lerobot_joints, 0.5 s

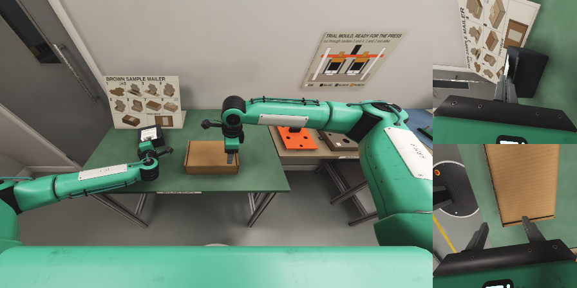R joints 87 28 -90 112 85 -90 -5, 500 -51 150, 2 -1 -100, 100 -1 2, 70. L joints 53 56 -87 116 -25 -82 15, 629 334 95, 93 34 -16, -15 -5 -99, 0. Torso joints 685. Base. Head 0 48. Camera 135 1 614, 67 0 -75, 0 -100 0
{"right_j1.pos": 86.6, "right_j2.pos": 27.5, "right_j3.pos": -90.0, "right_j4.pos": 111.7, "right_j5.pos": 85.2, "right_j6.pos": -89.8, "right_j7.pos": -5.4, "right_grip.pos": 63, "left_j1.pos": 52.8, "left_j2.pos": 56.2, "left_j3.pos": -87.5, "left_j4.pos": 115.9, "left_j5.pos": -24.9, "left_j6.pos": -81.9, "left_j7.pos": 14.8, "left_grip.pos": 0, "t1.pos": 685.1, "forward.pos": 0.0, "left.pos": 0.0, "turn_left.pos": 0.0, "pan.pos": 0.0, "tilt.pos": 47.9}

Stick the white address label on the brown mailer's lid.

{"right_j1.pos": 86.7, "right_j2.pos": 27.5, "right_j3.pos": -90.0, "right_j4.pos": 111.7, "right_j5.pos": 85.2, "right_j6.pos": -89.8, "right_j7.pos": -5.4, "right_grip.pos": 63, "left_j1.pos": 57.0, "left_j2.pos": 58.6, "left_j3.pos": -84.4, "left_j4.pos": 121.4, "left_j5.pos": -18.8, "left_j6.pos": -83.1, "left_j7.pos": 9.3, "left_grip.pos": 0, "t1.pos": 684.4, "forward.pos": 0.0, "left.pos": 0.1, "turn_left.pos": 0.0, "pan.pos": 0.1, "tilt.pos": 47.9}
